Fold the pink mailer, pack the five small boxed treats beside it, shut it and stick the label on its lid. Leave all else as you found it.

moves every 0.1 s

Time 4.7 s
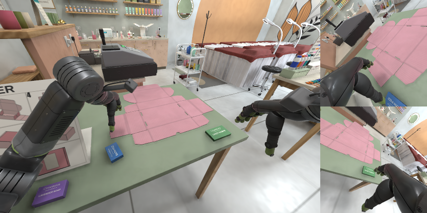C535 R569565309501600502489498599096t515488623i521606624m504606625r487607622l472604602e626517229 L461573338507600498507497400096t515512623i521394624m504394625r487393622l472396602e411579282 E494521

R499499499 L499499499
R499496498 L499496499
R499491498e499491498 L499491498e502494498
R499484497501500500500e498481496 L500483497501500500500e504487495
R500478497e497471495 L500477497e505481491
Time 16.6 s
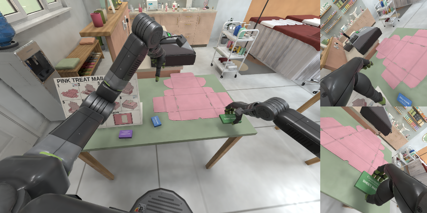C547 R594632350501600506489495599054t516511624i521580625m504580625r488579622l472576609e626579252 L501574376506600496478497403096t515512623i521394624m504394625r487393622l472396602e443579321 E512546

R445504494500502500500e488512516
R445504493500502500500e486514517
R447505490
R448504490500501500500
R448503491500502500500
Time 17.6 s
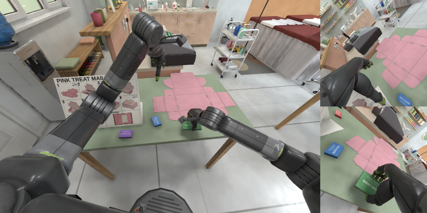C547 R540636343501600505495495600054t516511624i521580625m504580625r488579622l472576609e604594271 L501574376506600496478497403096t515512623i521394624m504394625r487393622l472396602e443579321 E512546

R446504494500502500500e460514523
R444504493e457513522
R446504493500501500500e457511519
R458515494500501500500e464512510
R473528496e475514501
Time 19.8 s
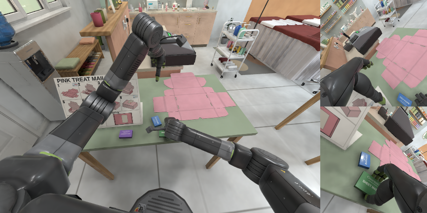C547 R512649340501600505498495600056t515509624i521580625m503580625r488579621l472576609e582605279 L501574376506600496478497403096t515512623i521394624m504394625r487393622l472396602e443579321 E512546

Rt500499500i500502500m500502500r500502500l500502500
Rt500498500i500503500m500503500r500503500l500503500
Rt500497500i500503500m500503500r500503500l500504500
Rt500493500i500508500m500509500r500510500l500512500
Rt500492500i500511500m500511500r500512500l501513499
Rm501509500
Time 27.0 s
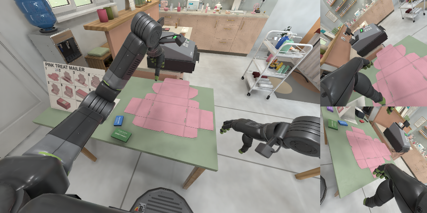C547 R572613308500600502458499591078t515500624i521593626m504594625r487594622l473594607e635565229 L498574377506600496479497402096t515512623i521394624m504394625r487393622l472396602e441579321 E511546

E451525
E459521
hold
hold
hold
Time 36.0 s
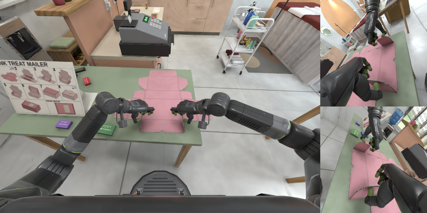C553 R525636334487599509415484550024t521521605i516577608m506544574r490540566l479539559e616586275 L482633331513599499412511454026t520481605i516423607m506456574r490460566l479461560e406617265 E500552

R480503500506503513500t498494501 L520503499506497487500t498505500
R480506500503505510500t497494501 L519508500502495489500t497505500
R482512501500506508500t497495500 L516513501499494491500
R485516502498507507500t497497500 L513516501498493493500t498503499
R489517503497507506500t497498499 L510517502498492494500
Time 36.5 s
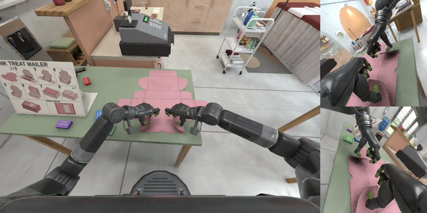C553 R516641335473595513424470557030t516515607i516577608m506544574r490540566l479539559e613595272 L491638332529596503420526446030t516484607i516423607m506456574r490460566l479461560e412623257 E500552

R492516503498507506500 L507518502498493494500t499501499
R495515502499506505500 L504516502498494495500t499501499
R497513500499505503500 L502513501498496497500
R498508499t500499499 L501508500
L500503500500499499500t500501499
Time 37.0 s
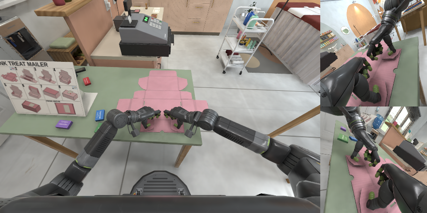C553 R514648335468594513430468564030t515516607i516577608m506544574r490540566l479539559e609601269 L493644332534594502426529440029t516484607i516423607m506456574r490460566l479461560e415626252 E500552

Rt501500499 L500500500t500500499
hold
Rt501500499
R500500500
R502496500e504494503 L498496500
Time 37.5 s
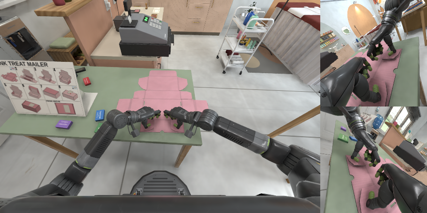C553 R514648335468594513430468564028t516517607i516577608m506544574r490540566l479539559e609601269 L493644332535594503426529439029t516483607i516423607m506456574r490460566l479461560e415626252 E500552

R511480500500499499500t501499499e513482504 L488480501500501502500
R522461500500497497500 L476463502500503504500
R530453499500497496500 L468455502500504505500
R533455500499497495500t499500500 L465457503500504505500t501500500e475482518
R533467511499496495500 L466467514500504505500
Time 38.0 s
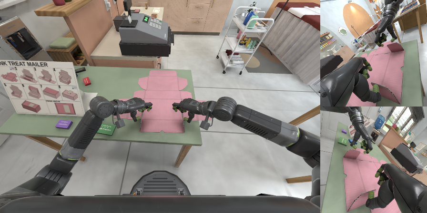C553 R527629336474596512426472561028t516517607i516577608m506544574r490540566l479539559e619587270 L479626334528596502421524443029t516483607i516423607m506456574r490460566l479461560e406620258 E500552

R532479527499496494500 L469478528499504505500
R527495541499496495500 L477494543499504505500
R521505549499496495500t501500500 L483506552499504505500
R517510552500497495500 L487514553500504505500
R515510553500497495500 L487514552500503505500
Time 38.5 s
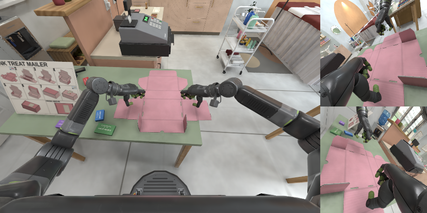C553 R539629357482598509420480556028t516517607i516577608m506544574r490540566l479539559e617582278 L469627356520598498416516449029t516483607i516423607m506456574r490460566l479461560e406611275 E500552

R515511554500497495500 L486513551501503505500
R515512555500497495500 L484511552501503505500
R516512554501497495500 L484511553501503504500
R517513552501497495500 L487512552501503504500
R515523539501498496500 L491522541501502504500
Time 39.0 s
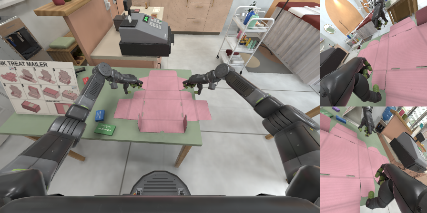C553 R547636385488599507415486551028t516517607i516577608m506544574r490540566l479539559e599584294 L462634382513599497412510454029t516483607i516423607m506456574r490460566l479461560e417599295 E500552

R512533526501499497500 L494532529501501503500
R508535511 L496534514
R504528503 L498527504
R501519499 L499520499501500501500
R499513498 L500513498
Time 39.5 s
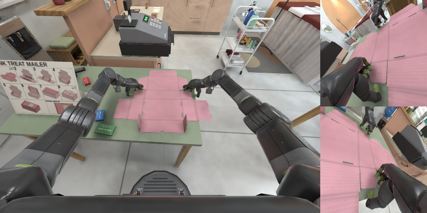C553 R550650389490599508415487551028t516517607i516577608m506544574r490540566l479539559e587587299 L460648388511599497411508455029t516483607i516423607m506456574r490460566l479461560e426593302 E500552

R497508498 L503507499
R494504499 L505502498
R491500499 L508500498
R489499499 L508500497
R491498499 L507499498
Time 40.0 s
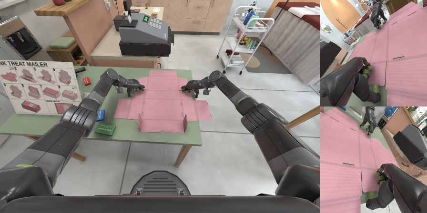C553 R548652389491599508415488551030t515516607i516577608m506544574r490540566l479539559e586588300 L462649388510599498411508454030t515484607i516423607m506456574r490460566l479461560e428593302 E500552

R491498499 L506499499
R488498501 L503499501
R486498503 L499498502t502498499
R486494503498500499500t503503499 L500495502499500501500t502497499
R489490501497500497500t504504498e495489508 L504491500498500503500
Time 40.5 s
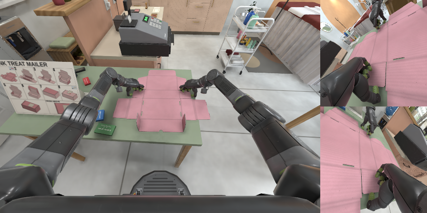C553 R545651390493600506415490551031t513514608i516577608m506544574r490540566l479539559e583588301 L461648389508600496411506455031t514485608i516423607m506456574r490460566l479461560e428591303 E500552

R489484500497500495500 L508485499497500506500t503496498
R488481500496500493500t505505497 L512480499496499507500t504495498
R484479500495500492500t505505497 L516478499496499508500t505495497
R480479500495500492500t505505497 L520480500495500508500
R476482500494500492500t505505497 L525484500495500508500t506494497
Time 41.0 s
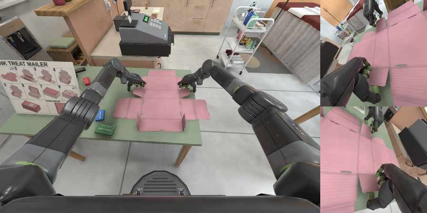C553 R542641391506600499414506551029t515516607i516577608m506544574r490540566l479539559e581580307 L464639390494599490411490455030t515484607i516423607m506456574r490460566l479461560e430586307 E500552

R473485500495501492500t505505497 L529487500495500508500
R472490499499501499500 L529491499499500501500t505495497
R472494497504500508500 L528494498504500491500
R476498497507500514500 L524499496507499486500
R477499497509500515500t502497501 L522501496508499484500t500501500
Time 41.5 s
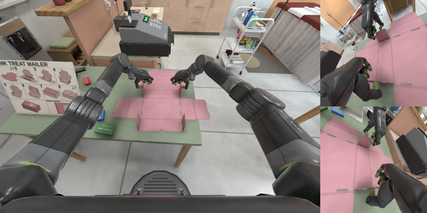C553 R529635391498600503414497551022t518523604i516577608m506544574r490540566l479539559e579578308 L477632389502600494411499455023t520477604i516423607m506456574r490460566l479461560e434587307 E500552

R478501498509500515500t502495502 L521503496508499484500t499503501
R480503498509501515500t501494502 L520504496508499484500t498505502
R481504500507503514500t500496501 L520503497506498486500t498504501
R483507500504505511500t499497501 L518506498503495489500t498503501
R483512500500506509500t498498500 L517511499499494491500t498503500
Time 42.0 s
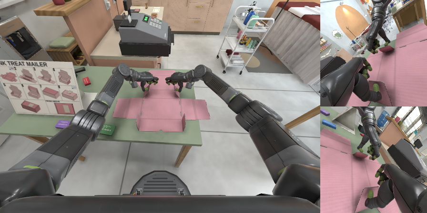C553 R519637391477596514420473553029t519516607i516577608m506544574r490540566l479539559e581587302 L488634388525597503416523451028t517482606i516423607m506456574r490460566l479461560e433598300 E500552

R485515501498507507500t498498500 L515515499498493493500
R488517501498508506500t498499500e490508498 L511517499497493494500t499502500
R492517500498507505500e493508497 L507517499497493495500
R496511499499505504500t499500500 L503509500499495496500
Rt499500499 L502504499
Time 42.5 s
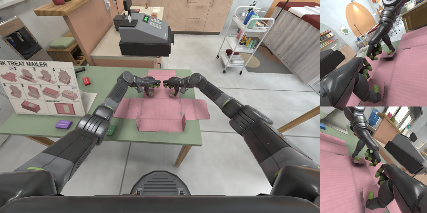C553 R514645392469594513429468562030t516516607i516577608m506544574r490540566l479539559e577592301 L492641389533594502424528442029t516484607i516423607m506456574r490460566l479461560e437601298 E500552

R500499499
L500499499500500500500t500500499
hold
Rt500500499
hold
L500498499
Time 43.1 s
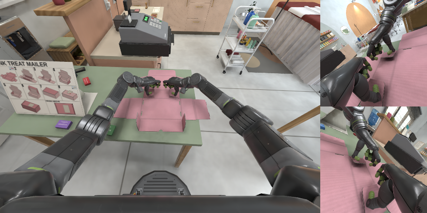C553 R514645392470594514429468562028t516517606i516577608m506544574r490540566l479539559e577593301 L492641389533594502424528442029t516483607i516423607m506456574r490460566l479461560e438601298 E500552

L500497498
Rt500499500
hold
Lt501500500
hold
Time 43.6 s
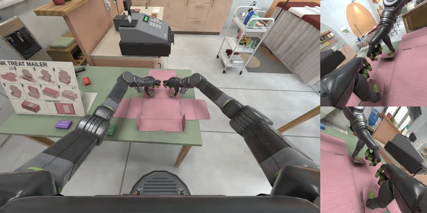C553 R514645392470594514429468562028t516517607i516577608m506544574r490540566l479539559e577592301 L492641389533594502424528442028t516483607i516423607m506456574r490460566l479461560e437602298 E500552

hold
R498504499499501501500 L501504499500498499500
R497509499499503502500 L502508499499497498500
R498509499 L502508499
R499503499
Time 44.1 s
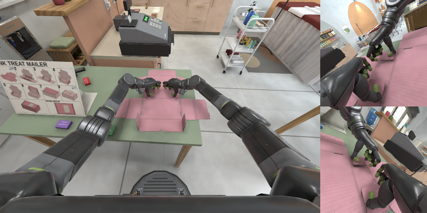C553 R513648392468594513431467565028t516517607i516577608m506544574r490540566l479539559e576594300 L493644389535594502426529440028t516483607i516423607m506456574r490460566l479461560e438602297 E500552

hold
L499499499t499500500
hold
R506491499500499499500 L492490499500501501500
R517474498500498498500 L481473500500502503500
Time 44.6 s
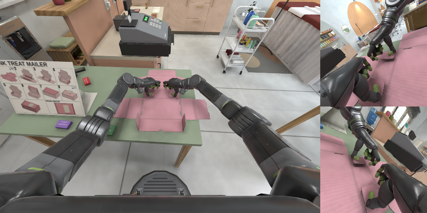C553 R515646392469594513430468564029t516517607i516577608m506544574r490540566l479539559e576593300 L491641389534594502425528440028t516483607i516423607m506456574r490460566l479461560e438602297 E500552

R527458498500497496500 L471459501500503504500
R532453497500496495500 L468454500500503504500
R535458494500496495500 L465459495500503505500
R539467489499496495500e531480494 L459467489500504505500
R541481481499496495500e533486487 L456482481500504505500
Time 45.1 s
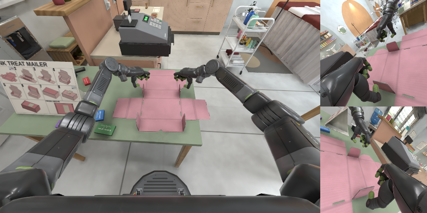C553 R533626389477597511424475560029t516517607i516577608m506544574r490540566l479539559e592584299 L473623386526597501419522445028t516483607i516423607m506456574r490460566l479461560e424598298 E500552

R541497473499496495500e534495480 L456499474499504505500
R540510466499496495500e534502474 L458510468499504505500
R538515464499496495500e532502472 L459514465499504505500
R538514464500496496500 L459513465500503504500
R537513465500496496500 L459513466500503504500
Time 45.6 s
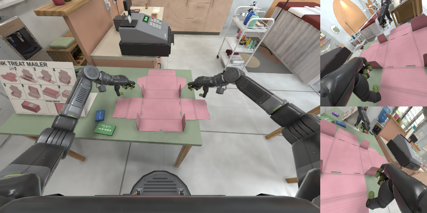C553 R551631374484598510419481555029t516517607i516577608m506544574r490540566l479539559e610583286 L453627372518598499415515449028t516483607i516423607m506456574r490460566l479461560e408603286 E500552

R537513466499496495500 L460514468499504505500e470503473
R539514466499496495500 L459515469499504505500e471500473
R533520471499497496500 L466521474499503504500
R522531479 L476532482
R510534488499499499500 L488535491500501501500
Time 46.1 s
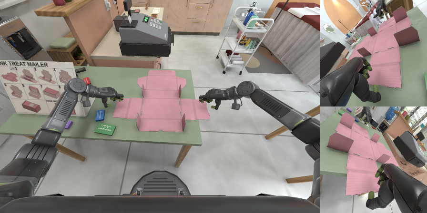C553 R569644359490599508415487551029t516517607i516577608m506544574r490540566l479539559e620583273 L435641358511599498412509454028t516483607i516423607m506456574r490460566l479461560e396605273 E500552

R505528496 L496529497
R502519500 L500520499
R500514501 L500515499
R497509500 L501509499
R494504499 L504503499
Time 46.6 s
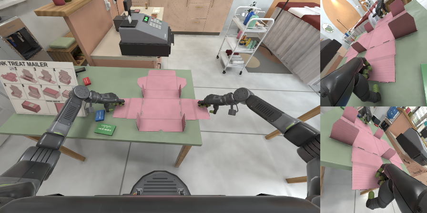C553 R569652359490599507414488550029t516517607i516577608m506544574r490540566l479539559e618587272 L434649358511599498412508454028t515483607i516423607m506456574r490460566l479461560e398608271 E500552

R492500499 L508499499t501500500
R490498500 L510499500
R491498500 L509498500
R493497499 L507497499
R493494499500500499500t502501500 L507494499499500501500
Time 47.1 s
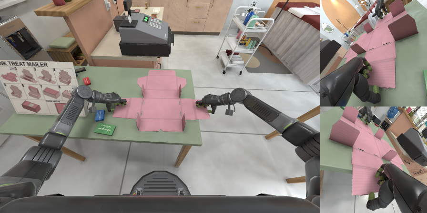C553 R566652359491599507414488550030t514515607i516577608m506544574r490540566l479539559e617587273 L438649358510599498412508454030t514485608i516423607m506456574r490460566l479461560e399609272 E500552

R494490500498500498500t503502499e501492506 L507490499498500503500
R492485500497500496500 L507485500497500505500
R490481500496500494500t504504498 L509481500497500506500t504496498
R485478500495500492500 L512478500496500507500
R481478501495500492500t505505498 L516479500495500508500t504495497
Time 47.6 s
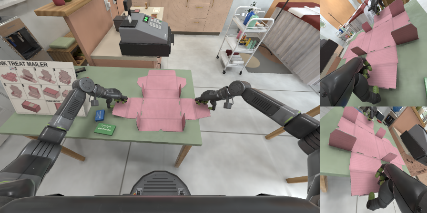C553 R564644359502600501414501551030t514515607i516577608m506544574r490540566l479539559e617582277 L440641358499600492411495454030t514485608i516423607m506456574r490460566l479461560e398605276 E500552

R478480501495500492500 L520481500495499508500t505495497
R477484500495501492500 L523485499495499508500
R475487500t504504498 L525488499497500504500t504496498
R475490500501500503500 L526490498501500496500
R476492499505500510500 L526492497505500490500
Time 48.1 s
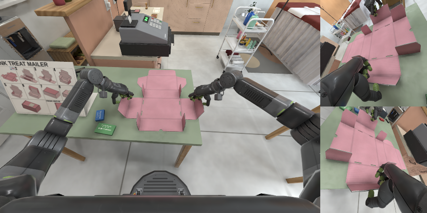C553 R554636359507600498414507551026t518519606i516577608m506544574r490540566l479539559e613579284 L450632358494599489412490454026t518480605i516423607m506456574r490460566l479461560e402602283 E500552

R479493499507500513500 L523495497507500487500
R479493499508500513500 L522497498508500486500t501501500
R479496498508500513500t500499500 L520499499507499486500t500502500
R478497498509500514500t499499500 L520501499508499485500t499503501
R480498498509500515500t499498501 L519502498509500484500t498503501
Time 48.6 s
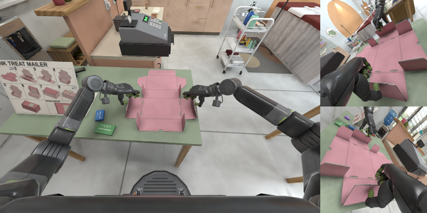C553 R543634359483598512416479549027t518519606i516577608m506544574r490540566l479539559e615584279 L461630358518598502413517454026t518481606i516423607m506456574r490460566l479461560e404609277 E500552

R480500499509500514500t499498500 L518504497508500485500t498503501
R482505500507501511500t499498500e497512494 L517507498506500489500t498503500
R483510500504500507500t499499500 L516511498504500493500t499502500
R485513500t499499500 L515514498
R489512500 L511513499
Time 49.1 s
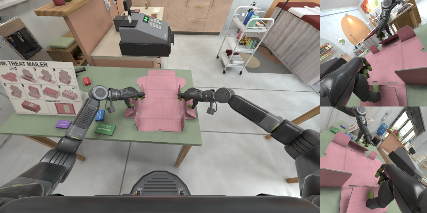C553 R534637360470593520419464547028t516517607i516577608m506544574r490540566l479539559e613590277 L469634357531595509416532457028t516483607i516423607m506456574r490460566l479461560e408615271 E500552

R494505500 L505507499
L501501499
hold
hold
R509484496501503502500 L486483497501498498500
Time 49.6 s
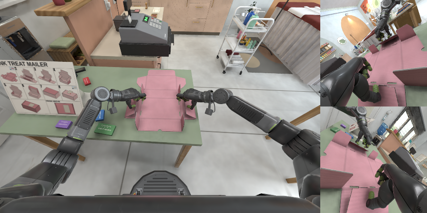C553 R533638360470593520420464547029t516517607i516577608m506544574r490540566l479539559e612591277 L470636357531595509416532456029t516483607i516423607m506456574r490460566l479461560e410616271 E500552

R521470493502505503500 L471468495502496496500
R536467493502507502500 L457465496502495497500
R544476494501507501500 L453475498501494499500t501501500
R551488497500507500500 L447487501499493501500
R554499498499507499500 L446498502499493502500t501500500
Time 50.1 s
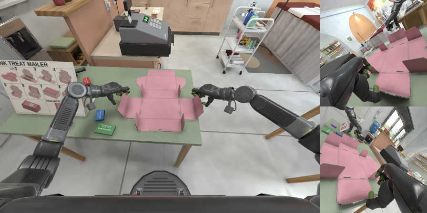C553 R554627358470592525427461556029t516517607i516577608m506544574r490540566l479539559e623583267 L448624357532594514422534448029t516484607i516423607m506456574r490460566l479461560e398612266 E500552

R555509498498506498500 L444509500499494502500t500499500
R549517497498505498500e510492483 L448518497498495502500
R528529497497503497500 L469528496497497503500
R503537499497501496500 L496535498497499504500
R478537501497500496500 L521535500497500504500
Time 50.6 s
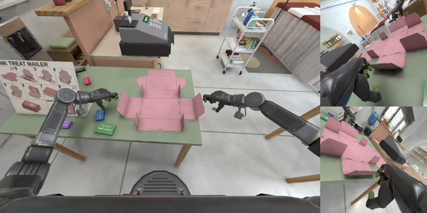C553 R570638357476594523429466561029t516517607i516577608m506544574r490540566l479539559e626582261 L432634356528595512424530443028t516483607i516423607m506456574r490460566l479461560e393610261 E500552

R466529504497500496500 L534529501497499504500
R460522502496500495500 L540522500497500505500
R462515502496500494500 L539516499496500505500
R470512500496500495500 L531513499496500505500
R480511500496500496500 L520512499497500504500
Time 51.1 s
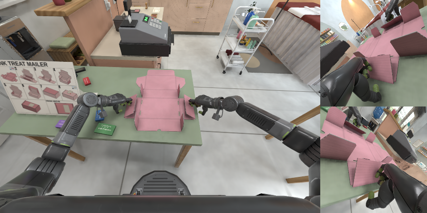C553 R553650358484597517427477564028t516517607i516575607m506544574r490540566l479539559e618588270 L450647356519598506422519441028t516483607i516425607m506456574r490460566l479461560e401615264 E500552

R487507499497500497500 L513508499498500503500i500498501
R490504499498500497500i500503501 L509504499498500503500
R491502499 L508501500
R490501499 L508501500i500497502
R492501499i499504502 L508500500i499497502
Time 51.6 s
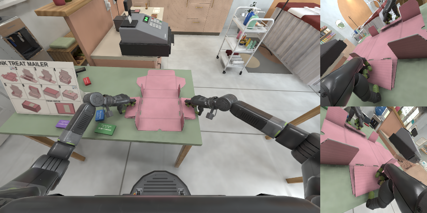C553 R548651358487598515426480564029t515516607i516576606m506544574r490540566l479539559e616590274 L454648357516599504421515440029t515484607i516424607m506456574r490460566l479461560e404615266 E500552

R494499498 L507499499t500499500i499496502
R495494499499500500500t501501500 L507494499t501499499
R494488499498500499500 L507488500499500501500
R493481500t503501500i500501501 L508481501499500501500t503498500i500502500r500500499
R490478499499500499500t504504499i501496499m500500499r500500499 L509477501499500501500t503495500i501507498m500500498r500500498l500500498
